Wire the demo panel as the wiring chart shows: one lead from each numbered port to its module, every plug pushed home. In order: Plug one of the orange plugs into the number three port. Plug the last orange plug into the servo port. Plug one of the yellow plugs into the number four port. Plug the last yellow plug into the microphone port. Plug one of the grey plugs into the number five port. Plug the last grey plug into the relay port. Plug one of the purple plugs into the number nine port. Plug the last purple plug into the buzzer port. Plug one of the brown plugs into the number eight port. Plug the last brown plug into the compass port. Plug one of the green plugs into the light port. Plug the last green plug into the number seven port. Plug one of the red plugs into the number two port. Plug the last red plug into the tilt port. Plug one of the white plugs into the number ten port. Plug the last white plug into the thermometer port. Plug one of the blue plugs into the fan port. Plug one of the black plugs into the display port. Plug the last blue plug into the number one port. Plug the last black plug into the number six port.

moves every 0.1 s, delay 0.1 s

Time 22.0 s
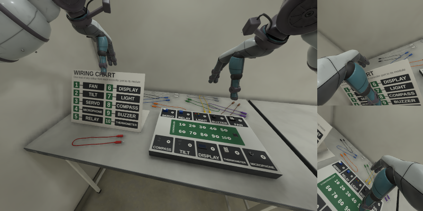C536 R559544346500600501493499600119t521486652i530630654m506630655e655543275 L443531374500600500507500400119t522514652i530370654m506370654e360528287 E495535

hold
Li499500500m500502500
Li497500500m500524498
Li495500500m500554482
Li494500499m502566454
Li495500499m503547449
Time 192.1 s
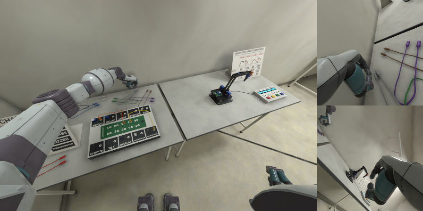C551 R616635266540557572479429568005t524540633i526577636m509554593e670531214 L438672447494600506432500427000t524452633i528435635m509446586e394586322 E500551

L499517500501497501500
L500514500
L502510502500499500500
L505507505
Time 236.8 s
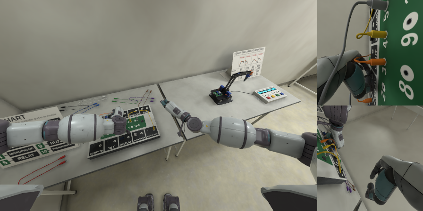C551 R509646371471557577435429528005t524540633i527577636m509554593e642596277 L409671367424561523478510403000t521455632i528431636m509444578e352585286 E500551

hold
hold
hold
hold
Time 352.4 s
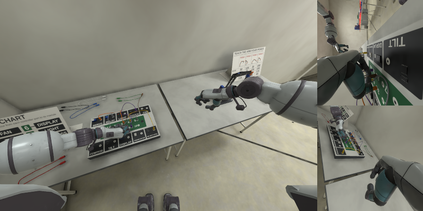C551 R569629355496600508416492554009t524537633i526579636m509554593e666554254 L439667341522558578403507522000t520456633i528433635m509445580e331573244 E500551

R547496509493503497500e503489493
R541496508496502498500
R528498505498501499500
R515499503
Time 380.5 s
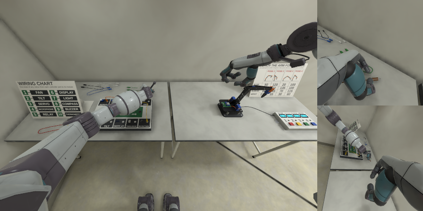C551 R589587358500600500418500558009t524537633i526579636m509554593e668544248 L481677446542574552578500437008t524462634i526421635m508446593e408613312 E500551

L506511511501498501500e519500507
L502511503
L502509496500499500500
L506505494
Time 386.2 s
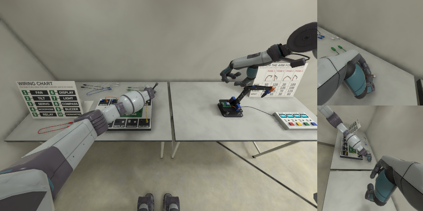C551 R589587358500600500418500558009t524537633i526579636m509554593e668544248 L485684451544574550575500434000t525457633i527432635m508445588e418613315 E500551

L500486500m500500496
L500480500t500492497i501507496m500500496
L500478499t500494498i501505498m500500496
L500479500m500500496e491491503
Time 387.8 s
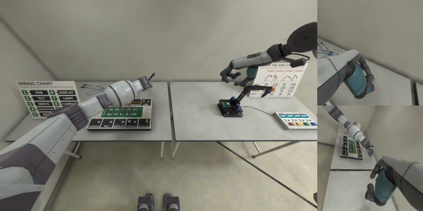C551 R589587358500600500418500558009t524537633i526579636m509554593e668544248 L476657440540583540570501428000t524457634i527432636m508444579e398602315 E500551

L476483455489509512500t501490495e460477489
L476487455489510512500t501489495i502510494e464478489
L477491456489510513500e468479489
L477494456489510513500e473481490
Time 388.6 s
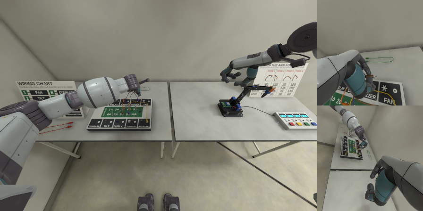C551 R589587358500600500418500558009t524537633i526579636m509554593e668544247 L457649404512599511549503413000t524457634i527432636m508444579e371586306 E500551

L481499460492509515500e485487492
L479498462492509516500e485487492
L478498463493509516500e486487492
L477498463494509516500e486488491
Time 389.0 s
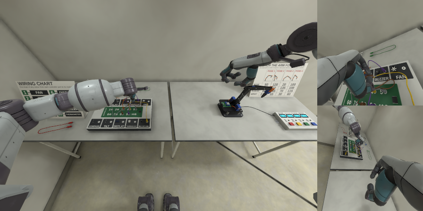C551 R589587358500600500418500558009t524537633i526579636m509554593e668544248 L447648388491600501537504407000t524457634i527432636m508444579e364581303 E500551

L476499463494509516500e486489490
L474499465495509516500e486489490
L471499466496508517500
L469499467496508517500
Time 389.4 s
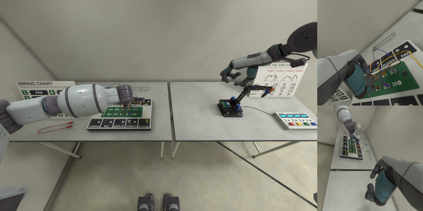C551 R589587358500600500418500558009t524537633i526579636m509554593e668543247 L436647373469595498524506403000t524457634i527432636m508444579e357576298 E500551

L465499470496508517500
L461499473497508517500
L457500477498508517500e481486478
L453501481499508517500t501492496i502508496e480485476
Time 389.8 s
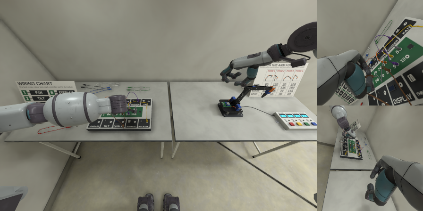C551 R589587358500600500418500558009t524537633i526579636m509554593e668544247 L420647361447585500511506401000t524457634i527432636m508444579e350572290 E500551

L449502487499508517500t501493497i502507497e480486473
L447506489499507516500t501494497i501506497e480489471
L447508493500506515500e481490470
L450516493501506513500e485494472
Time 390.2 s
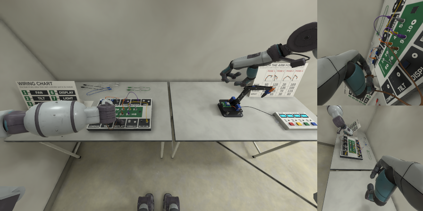C551 R589587358500600500418500558009t524537633i526579636m509554593e668544247 L399647356430571506499507400000t524457634i528432636m508444579e342566280 E500551

L462527494501505511500e492502483
L476536495501504509500e500510495
L490536498t500492497i501507496e505514504
L497528501t501491496i502508495
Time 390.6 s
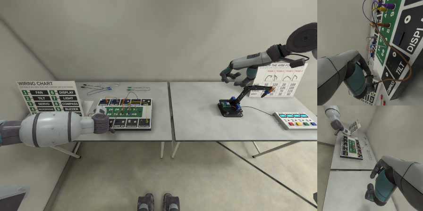C551 R589587358500600500418500558009t524537633i526579636m509554593e668544248 L384659355421560511491507401000t524457634i527432636m508444579e339567273 E500551

L500517500500501500500t501490496i502509495
L500508500t501494497i501506497
hold
hold
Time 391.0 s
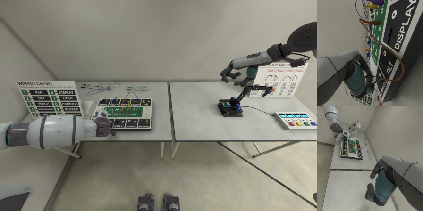C551 R589587358500600500418500558009t524537633i526579636m509554593e668544248 L384665355420559512490507401000t524457634i527432636m508444579e340570274 E500551

hold
hold
hold
hold
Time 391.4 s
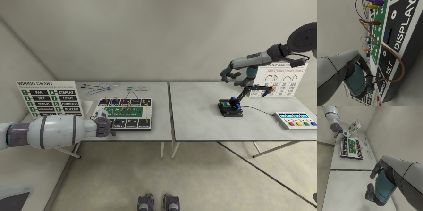C551 R589587358500600500418500558009t524537633i526579636m509554593e668544247 L384665355420559512490507401000t524457634i527432636m508444579e340570274 E500551

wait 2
L504502498501500499500
L507504497502500498500
L506505498
L501504500
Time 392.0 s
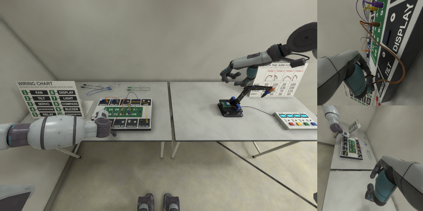C551 R589587358500600500418500558009t524537633i526579636m509554593e668544248 L385666354421560513490509401000t524457634i527432636m508444579e340571274 E500551

L499504500
L499504500
L499504500
L500503501501500500500
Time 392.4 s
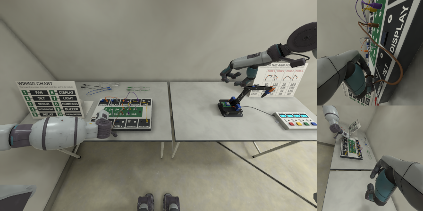C551 R589587358500600500418500558009t524537633i526579636m509554593e668544248 L386667354422561513490509401000t524457634i527432636m508444579e341572274 E500551

L500504500t501493497
Lt501492497i501508496
Lt502491496i502509495
Lt503490496i502510495
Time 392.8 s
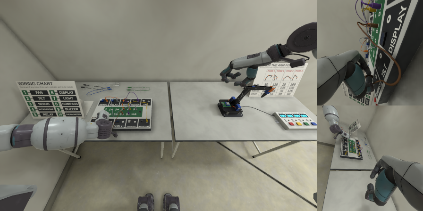C551 R589587358500600500418500558009t524537633i526579636m509554593e668544248 L386668354422560514491510401000t523457633i527432636m508444579e341573275 E500551

Lt503489495i502511494
Lt503488495
hold
hold
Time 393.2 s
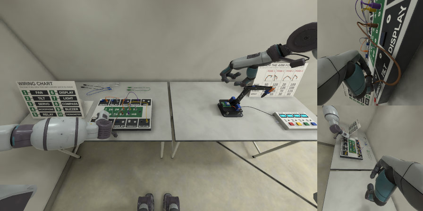C551 R589587358500600500418500558009t524537633i526579636m509554593e668544248 L386668354422560514490510401000t522457633i527431636m508444579e341573275 E500551

L500496500
L500492500
L500491500500500500500t502490496i502510494
Lt502493497i501507496
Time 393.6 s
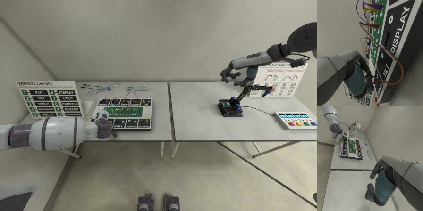C551 R589587358500600500418500558009t524537633i526579636m509554593e668544247 L386666354422561514490510401000t523456633i527431636m508444579e340572274 E500551

Lt502494498i501506497
hold
L500500500
hold
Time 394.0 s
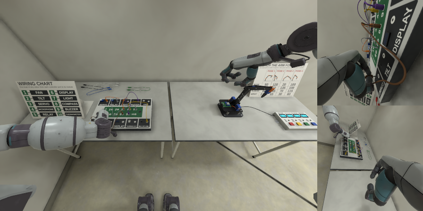C551 R589587358500600500418500558009t524537633i526579636m509554593e668544248 L386665354422561514490510401000t523457634i527431637m508444579e340572273 E500551

hold
L502502499499500500500
L503503499498501500500
L502504499
L500504500
L499505501
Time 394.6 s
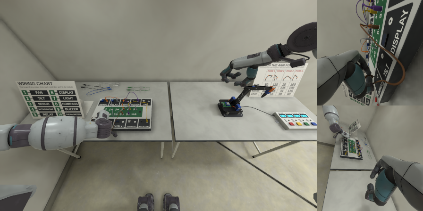C551 R589587358500600500418500558009t524537633i526579636m509554593e668544248 L387666354422561513490508401000t523457634i527431637m508444579e340572274 E500551

L499504501
L499504500
L499503500e502499504
L500503500i502507496
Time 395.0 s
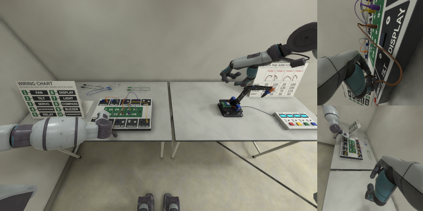C551 R589587358500600500418500558009t524537633i526579636m509554593e668544248 L386668354422561513490508401000t523457634i527431637m508444579e341573274 E500551

L500503500t502492497i502508496
Lt502491496i501509495
L499503499i501510495
Lt503489495i502511493
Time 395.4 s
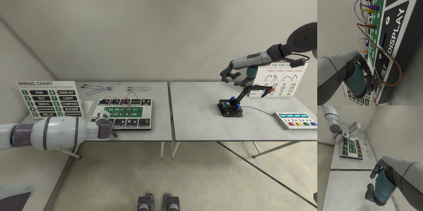C551 R589587358500600500418500558009t524537633i526579636m509554593e668544248 L386668354422561513489508401000t522456633i527431637m508444579e341572275 E500551

Lt503488495i502512493
hold
hold
L500496500
L500491500
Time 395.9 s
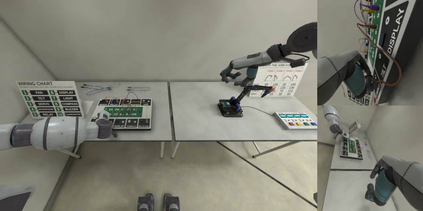C551 R589587358500600500418500558009t524537633i526579636m509554593e668544248 L386668354422561513489508401000t522456633i527431637m508444579e341572275 E500551

L500491501t503490495i502511494
Lt503493497i502508496
L501499500t502494497i501507496
hold
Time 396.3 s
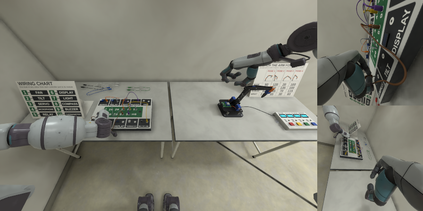C551 R589587358500600500418500558009t524537633i526579636m509554593e668544248 L387665354422561513490508401000t523456634i527431637m508444579e340571274 E500551

hold
hold
hold
hold
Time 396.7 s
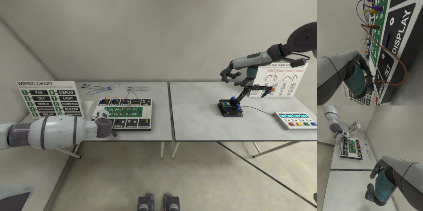C551 R589587358500600500418500558009t524537633i526579636m509554593e668544247 L387665354422561513490508401000t523456634i527431637m508444579e340571274 E500551

L497502501500499502500
L494504501500499503500
L495506501
L497505501
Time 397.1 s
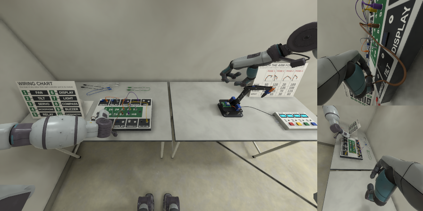C551 R589587358500600500418500558009t524537633i526579636m509554593e668544248 L386666354420559513490508401000t523457634i527431637m508444579e341572275 E500551

L499505501
L499504500
L500504500
L501503500
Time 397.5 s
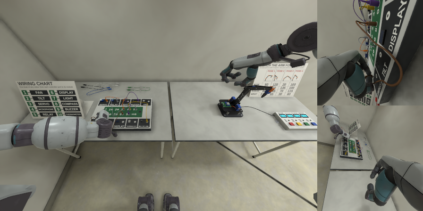C551 R589587358500600500418500558009t524537633i526579636m509554593e668544248 L385668355420559513490508401000t523457634i527431637m508444579e341573275 E500551

L501503500
L501502500
hold
Lt502492497i502508496
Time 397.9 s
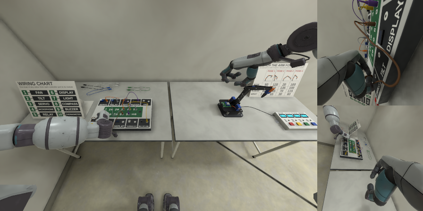C551 R589587358500600500418500558009t524537633i526579636m509554593e668544248 L385669355420559513490508401000t523457634i527431637m508444579e342573276 E500551

Lt502491496i502509495
Lt502490495i502510494
Lt503489495i502511493
Lt502488495i502512493
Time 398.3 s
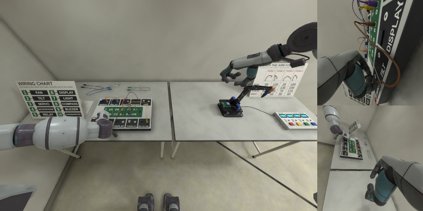C551 R589587358500600500418500558009t524537633i526579636m509554593e668544248 L385669355420559513490508401000t523456634i527431637m508444579e342573276 E500551

L500501500t503486494i503514492
L501503500t504481490i504519488
L501505499t504481489i503520487
L500506499t504480490
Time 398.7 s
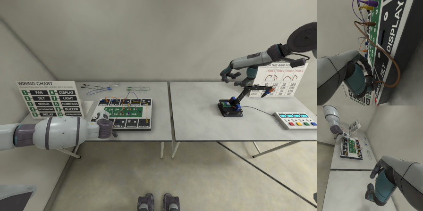C551 R589587358500600500418500558009t524537633i526579636m509554593e668544248 L385669355420559513490508401000t523456634i531431637m508444579e342573276 E500551

L499507500
L499508500
L499507500
L499509500
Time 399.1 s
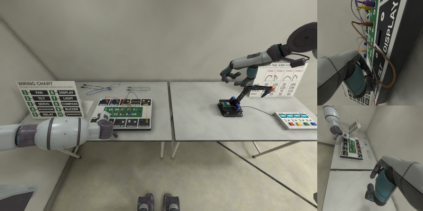C551 R589587358500600500418500558009t524537633i526579636m509554593e668544248 L385670355420559513490508401000t521455633i527431638m508444579e342574276 E500551

L499510500
L499510500
hold
hold
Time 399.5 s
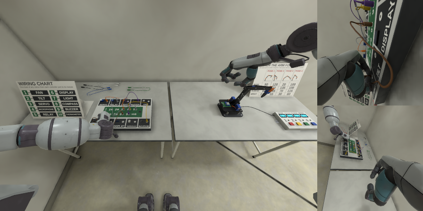C551 R589588358500600500418500558009t524537633i526579636m509554593e667544248 L385672355420559513490508401000t519455633i527431638m508444579e342575277 E500551

hold
L499504500
L500502500
L500501500
hold
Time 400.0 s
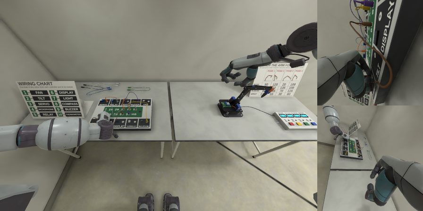C551 R589587358500600500418500558009t524537633i526579636m509554593e668544248 L385672355420559513490508401000t520455633i527431638m508444579e342575276 E500551

hold
hold
hold
hold
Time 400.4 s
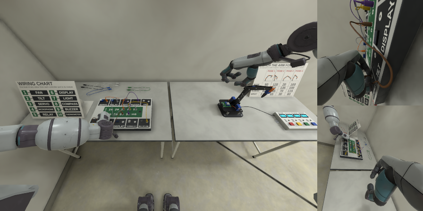C551 R589587358500600500418500558009t524537633i526579636m509554593e668544248 L385671355420559513490508401000t520455633i527431638m508444579e342575276 E500551

L500501500t506483491i504519488m500500501
L500500500t505491495i502508493m500501506
Lt504502499i500497497m500501511
L500499500t504505500i499492498m500499509
L500497500t503506501i499492499m500500503e500496502
L498494500t502505501m500500503
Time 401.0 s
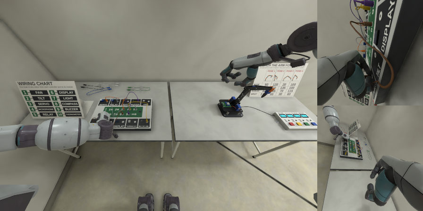C551 R589587358500600500418500558009t524537633i526579636m509554593e668544248 L385671354420559513490508401000t523457633i527428635m508445588e342575276 E500551

L498493500t501502500i500499500m500500503
L497493500t499500500
L497493500t499499500m500500502
L497493500
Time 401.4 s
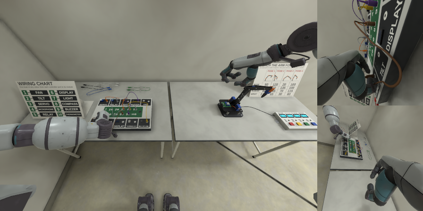C551 R589587358500600500418500558009t524537633i526579636m509554593e668544248 L385669355420559513490508401007t525461633i526423635m508445592e341573275 E500551

L498493500
L498493501
hold
hold
